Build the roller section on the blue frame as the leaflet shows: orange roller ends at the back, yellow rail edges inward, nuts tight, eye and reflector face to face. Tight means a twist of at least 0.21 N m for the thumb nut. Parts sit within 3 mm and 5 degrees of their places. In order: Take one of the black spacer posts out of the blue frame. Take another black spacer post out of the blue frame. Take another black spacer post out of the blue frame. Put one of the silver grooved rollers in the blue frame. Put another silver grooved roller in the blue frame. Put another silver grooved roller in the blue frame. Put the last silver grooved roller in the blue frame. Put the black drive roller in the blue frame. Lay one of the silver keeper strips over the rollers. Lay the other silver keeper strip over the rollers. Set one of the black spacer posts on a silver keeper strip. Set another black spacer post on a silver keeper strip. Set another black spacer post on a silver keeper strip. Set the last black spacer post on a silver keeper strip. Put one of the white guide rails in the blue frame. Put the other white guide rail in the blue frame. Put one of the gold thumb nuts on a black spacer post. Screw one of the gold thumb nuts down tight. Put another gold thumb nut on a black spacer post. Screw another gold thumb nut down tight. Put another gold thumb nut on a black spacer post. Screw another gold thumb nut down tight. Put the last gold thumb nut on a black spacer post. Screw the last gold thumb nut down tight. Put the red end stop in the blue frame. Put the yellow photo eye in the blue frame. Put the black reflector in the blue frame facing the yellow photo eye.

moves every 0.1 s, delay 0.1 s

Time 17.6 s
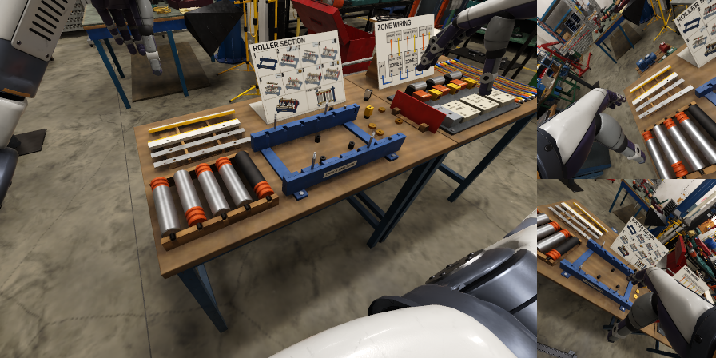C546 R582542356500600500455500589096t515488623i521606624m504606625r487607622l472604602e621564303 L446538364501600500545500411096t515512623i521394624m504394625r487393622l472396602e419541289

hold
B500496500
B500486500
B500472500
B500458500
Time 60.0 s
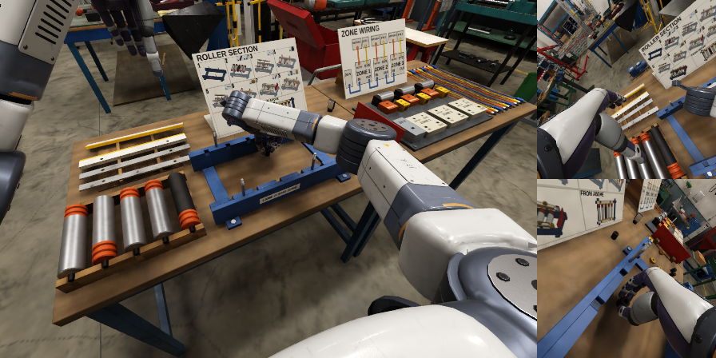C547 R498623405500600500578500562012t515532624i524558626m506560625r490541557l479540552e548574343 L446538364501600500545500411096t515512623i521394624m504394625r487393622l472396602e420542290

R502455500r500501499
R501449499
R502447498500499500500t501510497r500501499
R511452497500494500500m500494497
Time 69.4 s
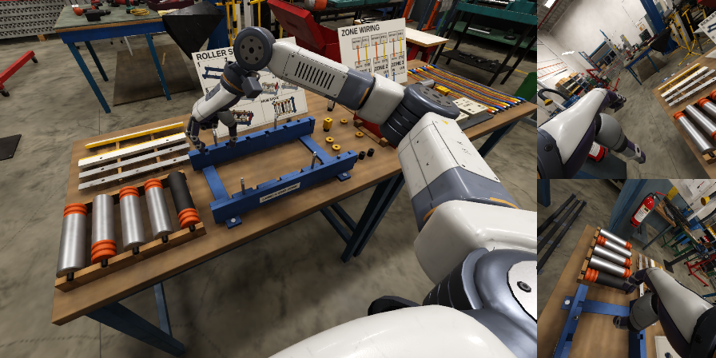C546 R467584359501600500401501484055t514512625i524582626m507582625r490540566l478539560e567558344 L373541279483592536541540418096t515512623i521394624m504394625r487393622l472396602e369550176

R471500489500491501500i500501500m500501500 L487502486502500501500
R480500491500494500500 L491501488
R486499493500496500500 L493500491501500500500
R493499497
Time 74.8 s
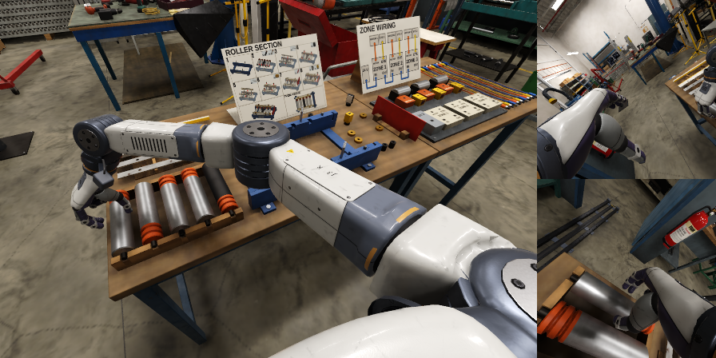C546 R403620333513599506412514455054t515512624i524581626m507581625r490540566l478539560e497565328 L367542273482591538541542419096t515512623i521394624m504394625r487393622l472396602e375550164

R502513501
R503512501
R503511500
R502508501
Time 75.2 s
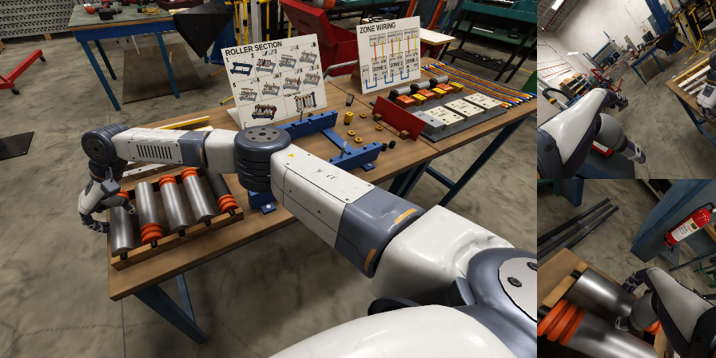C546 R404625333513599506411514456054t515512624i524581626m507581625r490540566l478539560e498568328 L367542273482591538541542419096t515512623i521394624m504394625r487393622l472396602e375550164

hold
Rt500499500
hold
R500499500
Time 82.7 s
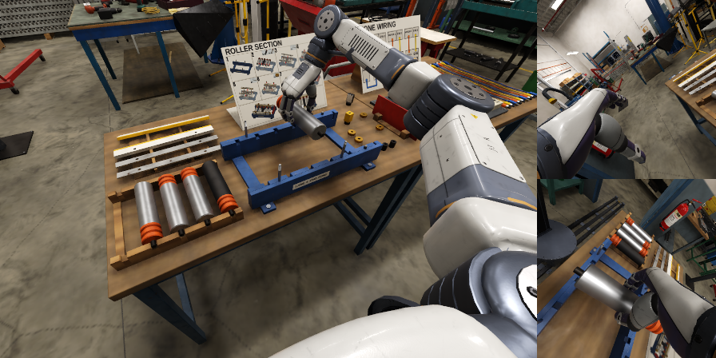C547 R525588399512599507411514456040t515519624i524575625m507575625r490542557l478541551e576552341 L367541273482591538541542419096t515512623i521394624m504394625r487393622l472396602e375550164

R521531513
R507540505t504535488m499481493r500501499l500501499e502514499
R501539499 Le500500500
R500530498
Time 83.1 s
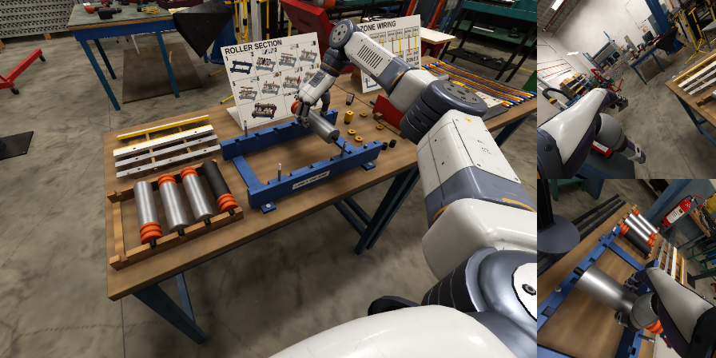C547 R535599405512599507411514456040t515519624i524575625m507575625r490542556l478541551e576555341 L367540273482591538541542419096t515512623i521394624m504394625r487393622l472396602e375550165

R499519498
R500514498
R499505499
R499500500
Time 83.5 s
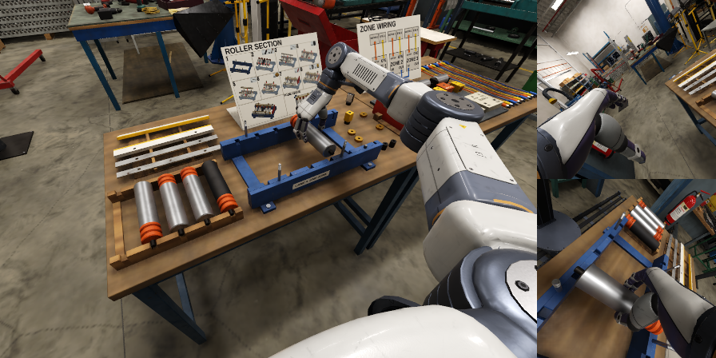C547 R535610405512599507411514456040t516519624i524575625m507575625r490543556l478542551e576559340 L367541273482591538541542419096t515512623i521394624m504394625r487393622l472396602e375550164

hold
hold
hold
hold
hold
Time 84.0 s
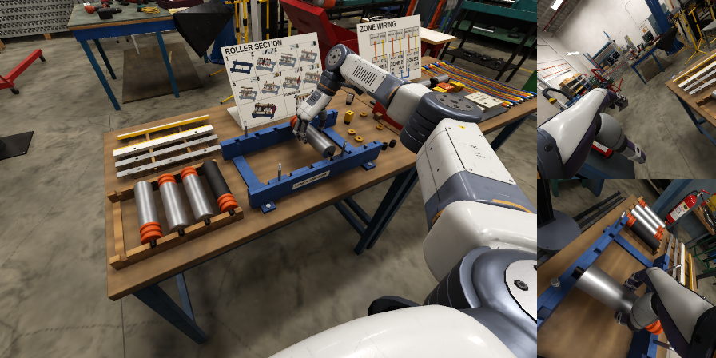C547 R535610405512599507411514456040t516519624i524575625m507575625r490543556l478542551e576559340 L367541273482591538541542419096t515512623i521394624m504394625r487393622l472396602e375550164

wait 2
R499499498501499501500
R499501498502499501500
R500503498502499501500
R501503498502499501500
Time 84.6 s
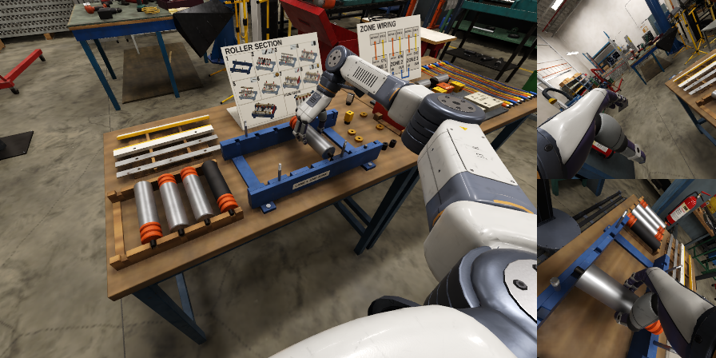C547 R534611405511599509412514456040t516519624i524575625m507575625r490543556l478542551e577560340 L367541273482591538541542419096t515512623i521394624m504394625r487393622l472396602e375550164

R501501499
R500499499501500501500
hold
hold
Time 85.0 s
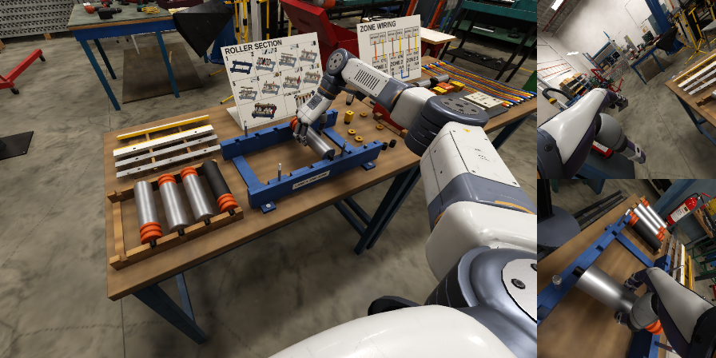C547 R535613404510599511412514455040t516519624i524575625m507575625r490543556l478542551e579560339 L367541273482591538541542419096t515512623i521394624m504394625r487393622l472396602e375550164

hold
R500500500
R501503500
R500505500
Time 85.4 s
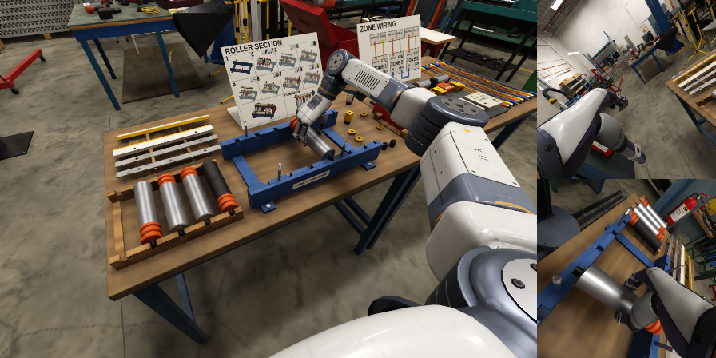C547 R535613404510599510412514455040t516519624i524575625m507575625r490543556l478542551e579561339 L367541273482591538541542419096t515512623i521394624m504394625r487393622l472396602e375550164

R500505500t502535489
R499505500
R500505500
hold
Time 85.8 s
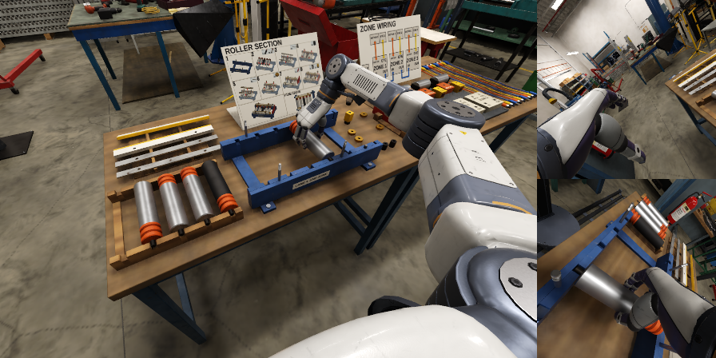C547 R535616405510599510412514455040t516519624i524575625m507575625r490543556l478542551e578562339 L367541273482591538541542419096t515512623i521394624m504394625r487393622l472396602e375550164

hold
R500498499
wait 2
R500499500t501518496i499490498m499490497
Rt501500500i500500501m500499500
Rt500498500i500502500m500502500
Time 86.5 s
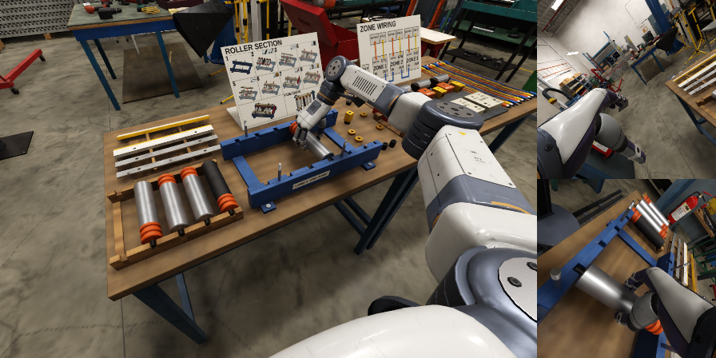C547 R535617405510599510412514455041t516519624i524575625m507575625r490543556l478542551e578562339 L367541273482591538541542419096t515512623i521394624m504394625r487393622l472396602e375550164

Rt500496500i500504500m500504500
Rt500492499i500507499m500507499r500499502l500499501
Rt499493500i500507500m500507500r501497503l501498505
Rt499497500i500502500m500502500r500498506l500499504
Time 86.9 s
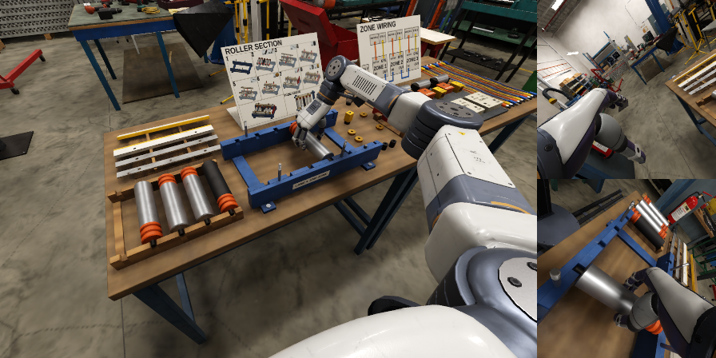C546 R535617405510599511412514455050t516514624i524579626m506579625r490543556l478542551e578562340 L367541273482591538541542419096t515512623i521394624m504394625r487393622l472396602e375550165

Rt500501500r500499504l501498504
Rl501499504
Rt500502500i500499500m500499500r500501504l501499504
Rl500500503
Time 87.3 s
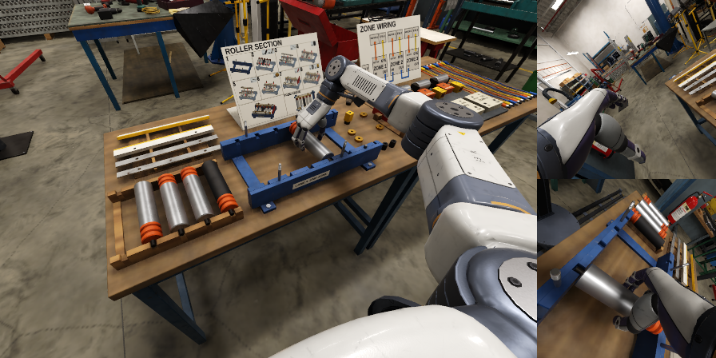C546 R535617405510599511412514455055t515512624i524582626m507582625r490540561l479539556e578562340 L367541273482591538541542419096t515512623i521394624m504394625r487393622l472396602e375550165

Rr500500502
Rr500500502l500500501
Rr500499501
hold
R500501500
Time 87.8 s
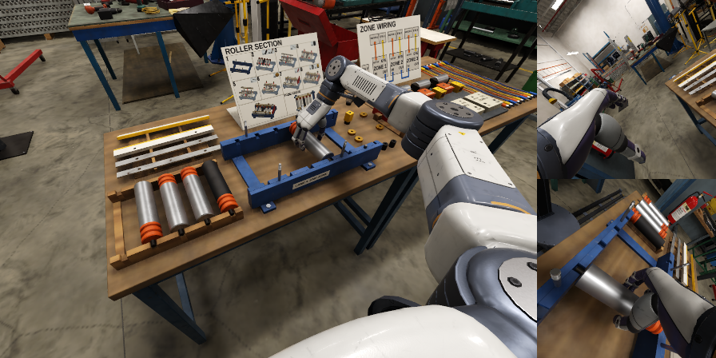C546 R535617405510599511412514455053t515513624i524581626m507581625r490541566l479539559e578562340 L367541273482591538541542419096t515512623i521394624m504394625r487393622l472396602e375550165

hold
hold
hold
R500493499
R499485498
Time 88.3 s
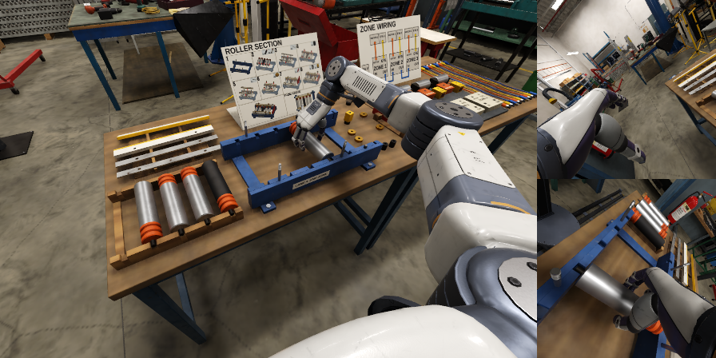C546 R535617405510599511412514455053t515513624i524581626m507581625r490540566l479539559e578562340 L367541273482591538541542419096t515512623i521394624m504394625r487393622l472396602e375550165

R498475497
R496469496
R495459496
R493452495
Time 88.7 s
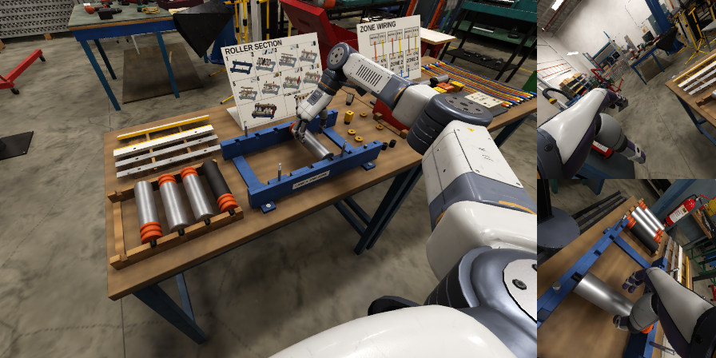C546 R534607404510599511412514455053t515513624i524581626m507581625r490540566l479539559e580560339 L367541273482591538541542419096t515512623i521394624m504394625r487393622l472396602e375550165

R487451492
R479458488
R467474481e497489501
R457490475
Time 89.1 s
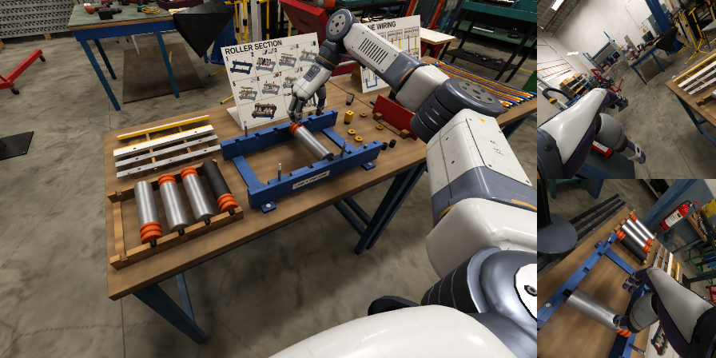C546 R529591401510599511412514455053t515513624i524581626m507581625r490540566l479539559e579554340 L367541273482591538541542419096t515512623i521394624m504394625r487393622l472396602e375550165

R453500472499500499500
R452502473
R451501474499500500500e487500505
R452501475
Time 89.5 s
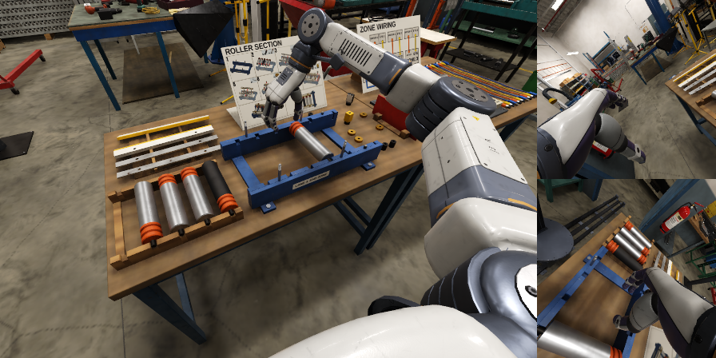C546 R511588391511599510412515455053t515513624i524581626m507581625r490540566l479539559e577553341 L367541273482591538541542419096t515512623i521394624m504394625r487393622l472396602e375550165

R451500474
R451501473499500500500
R450500473e474499507
R449500475 Le499502502
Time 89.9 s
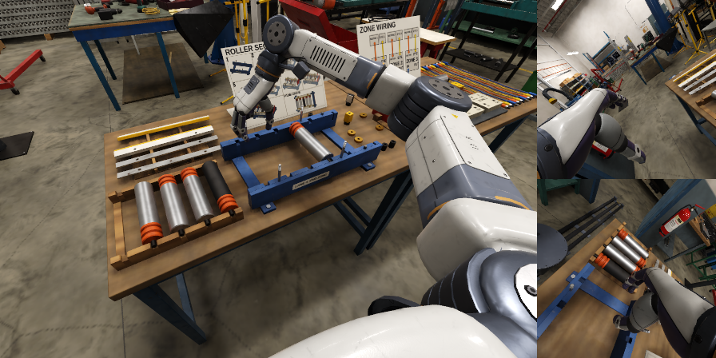C546 R489589379511599509412514455053t515513624i524581626m507581625r490540566l479539559e570554343 L367541273482591538541542419096t515512623i521394624m504394625r487393622l472396602e375550164

R450501475
R450502475499501500500e468498505
R450501474 Le500500500
R450502474
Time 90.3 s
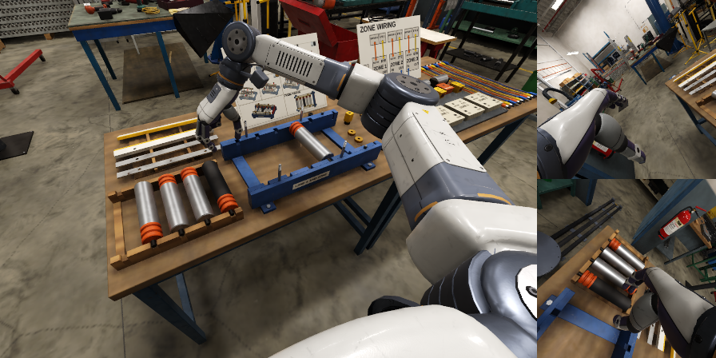C547 R469589369512599508412514456053t515513624i524581626m507581625r490540566l479539559e558554345 L367541273482591538541542419096t515512623i521394624m504394625r487393622l472396602e375551164

R451502475e462498501
R451500476
R450501474500500500500
R450502472499500500500
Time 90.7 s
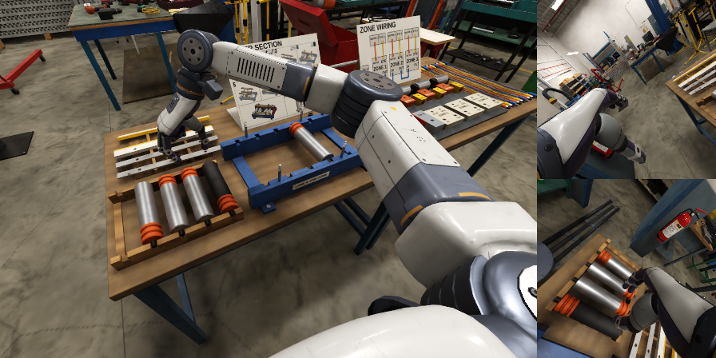C547 R452590360512599508411514456053t515513624i524581626m507581625r490540566l479539559e542552346 L367541273482591538541542419096t515512623i521394624m504394625r487393622l472396602e375550164

R450502472e456496492
R450502473 Le499503502
R451503473500500500500
R452505473
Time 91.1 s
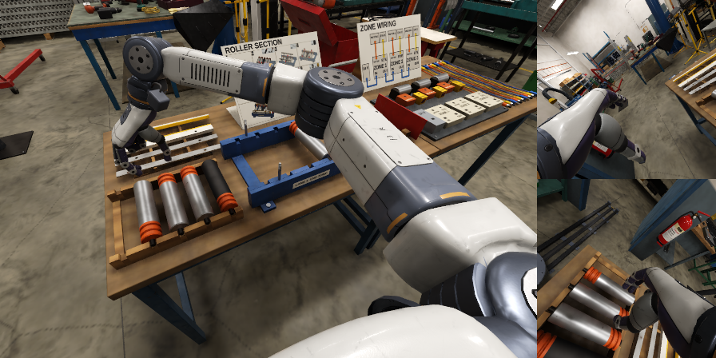C547 R430590348512599507411514456053t515513624i524581626m507581625r490540566l479539559e525550343 L367540273482591538541542419096t515512623i521394624m504394625r487393622l472396602e375550165

R462519477
R472533483
R487543492500500500500
R499544499
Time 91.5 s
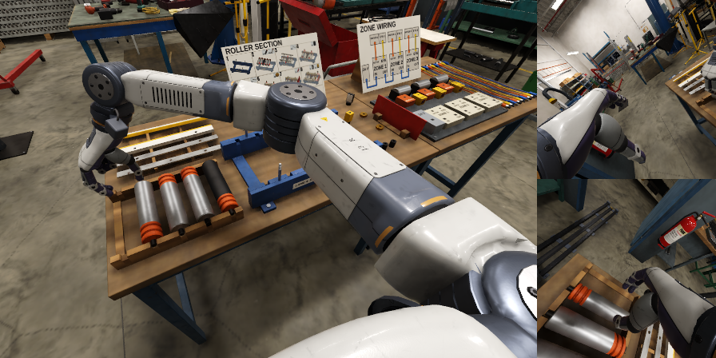C546 R416599340513599507412514456053t515513624i524581626m507581625r490540566l479539559e510553338 L367541273482591538541542419096t515512623i521394624m504394625r487393622l472396602e375550165

R505539503e506518502
R505531502 Le500500500
R504522502
R503515501
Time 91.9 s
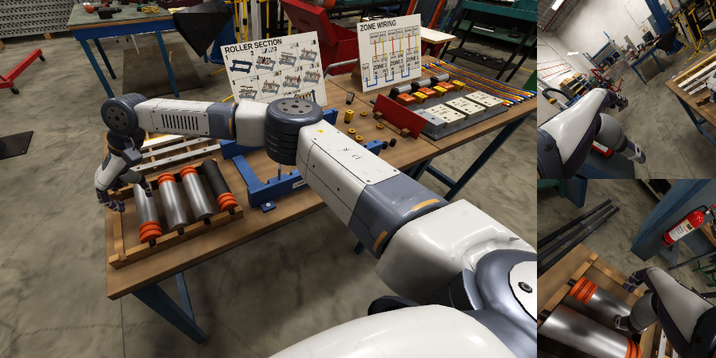C547 R417613340513599506412514455053t515513624i524581626m507581625r490540566l479539559e510560337 L367540273482591538541542419096t515512623i521394624m504394625r487393622l472396602e375551165

R503509501
hold
hold
hold
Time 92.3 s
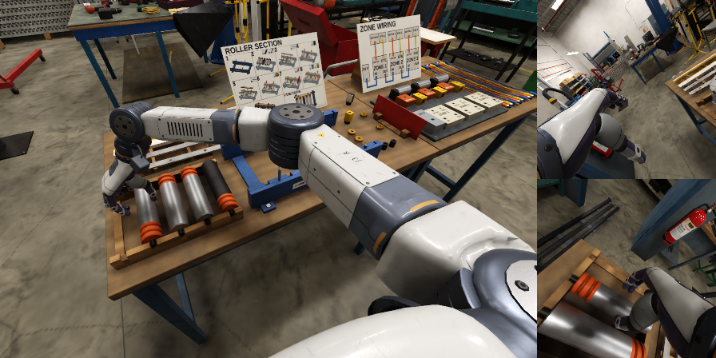C547 R418616341513599507412514456053t515513624i524581626m507581625r490540566l479539559e512563337 L367541273482591538541542419096t515512623i521394624m504394625r487393622l472396602e375550165

R501505500
R502511501
R503515501
R503515501
R503515501
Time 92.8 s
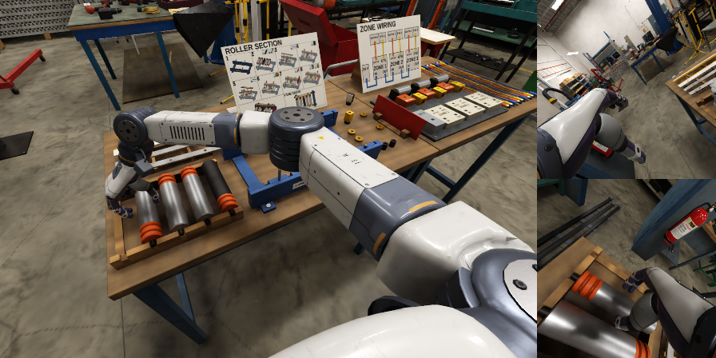C546 R418620341513599507412514456053t515513624i524581626m507581625r490540566l479539559e512565338 L367541273482591538541542419096t515512623i521394624m504394625r487393622l472396602e375550165

R504514501499500501500
R503509501
hold
hold
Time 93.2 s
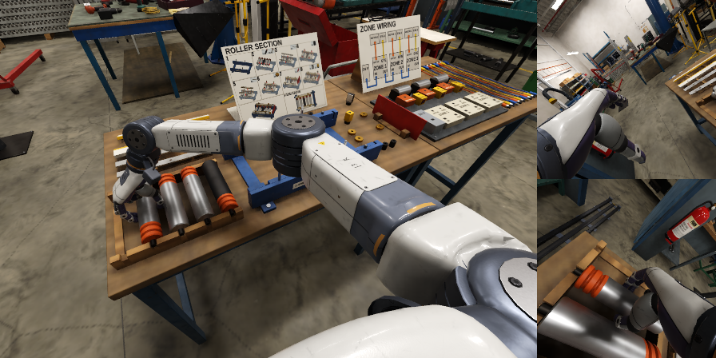C546 R420625341512599506411513455051t515515624i524581626m507581625r490540566l479539559e514568338 L367541273482591538541542419096t515512623i521394624m504394625r487393622l472396602e375550165

Rt500497500
Rt500504500i500495500m500495500
hold
Rt500504500i500495500m500495500
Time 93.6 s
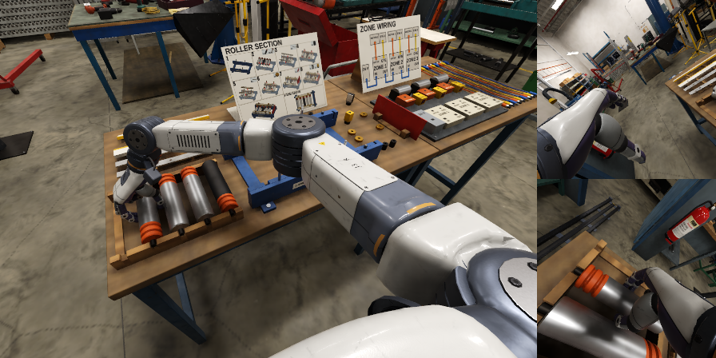C546 R420625341512599506411513455048t515516624i524579626m507579626r490540566l479539559e514568338 L367541273482591538541542419096t515512623i521394624m504394625r487393622l472396602e375550165

Rt500504500i499500500m500500499
R500500500t500505499i499497499m500497499
Rt501518496i499490498m499490497r500500498l500500498
Rt502530492i499483497m499483496r500500497l501500497
Rt503533490i499481497m499482495
Rt503534489i498481496m500482494r500500497l501501497
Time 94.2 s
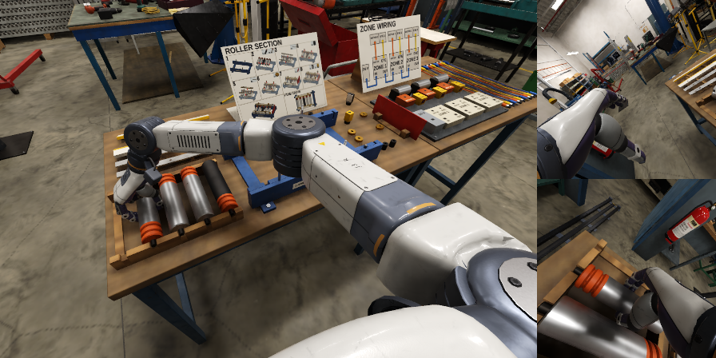C546 R420625341512599506411513455041t515520624i524576625m506577625r490540563l479539557e514568338 L367541273482591538541542419096t515512623i521394624m504394625r487393622l472396602e375550165

Rm500482495r500500497
R500497500l500500498
R501494500r500500497l500500498
R501486500
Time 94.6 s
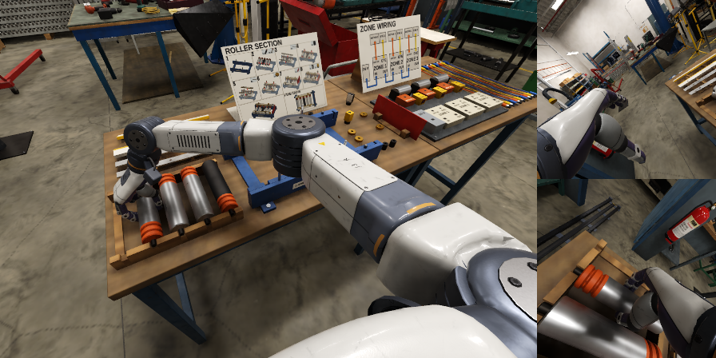C547 R420625341512599506411513455041t515520624i523576625m507576625r490540560l479540555e514568337 L367541273482591538541542419096t515512623i521394624m504394625r487393622l472396602e375550165

R500477500i499482496r500501497l500501498
R500468500
R500461500
R504455502500501500500r500501499l500501499e504475504
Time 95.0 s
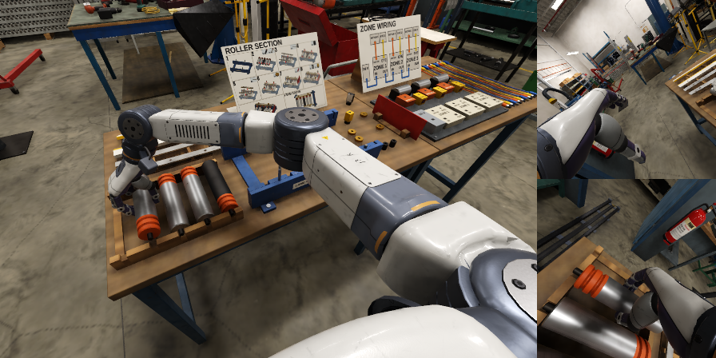C547 R420616341512599506411513455041t515520624i524576625m507576625r490541557l479540552e514565338 L367541273482591538541542419096t515512623i521394624m504394625r487393622l472396602e375550165

R511451505500503499500 Le500499500
R521452508501506499500
R529455510500509500500r499501499l500501499e531476512
R535457513500512500500 Le500500501
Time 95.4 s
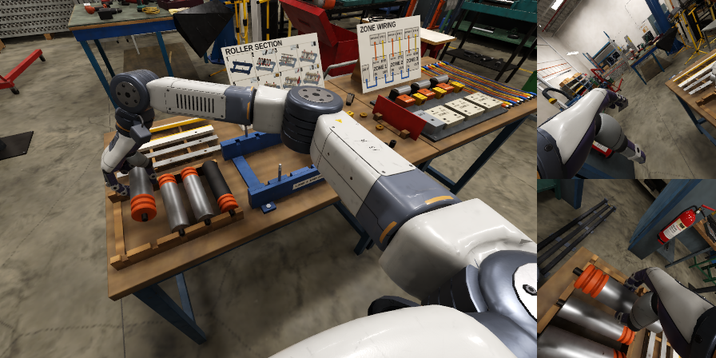C547 R425599344513599506409514460041t515520624i524576625m507576625r490542557l478541552e518556341 L367541273482591538541542419096t515512623i521394624m504394625r487393622l472396602e375550164

R540463514500515500500e543478510
R539474513500517500500
R534484513500518500500
R530495512500519499500
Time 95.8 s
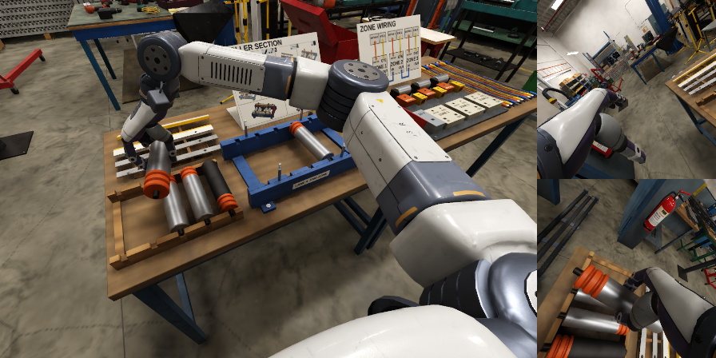C547 R440586349513599503403514480041t515520624i524576625m507576625r490542556l478542551e535548345 L367541273482591538541542419096t515512623i521394624m504394625r487393622l472396602e375550164

R528499512500519499500
R527499512500519500500e531493500
R527497512500519500500
R527496513500520500500
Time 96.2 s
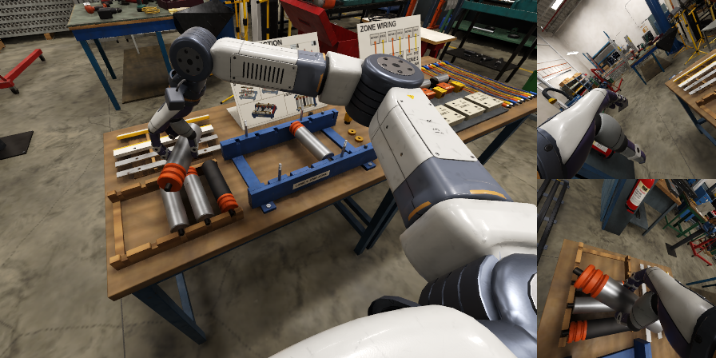C547 R451586354514599499401514506041t515520624i524576625m507576625r490542556l478542551e548546345 L367541273482591538541542419096t515512623i521394624m504394625r487393622l472396602e375550164

R528496514500520500500
R528497514500519500500
R528497514500519500500
R528497514500519500500e524494495
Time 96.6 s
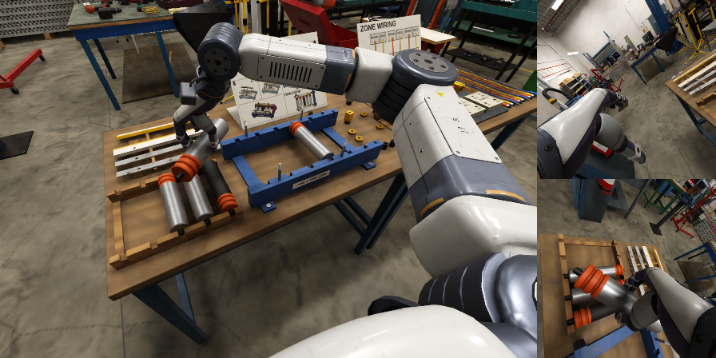C547 R462585359513599495407514533041t515520624i524576625m507576625r490542556l478542551e559544345 L367540273482591538541542419096t515512623i521394624m504394625r487393622l472396602e375550165

R528496513500520499500
R527496513500520499500
R527496513500519500500
R527497513501519500500
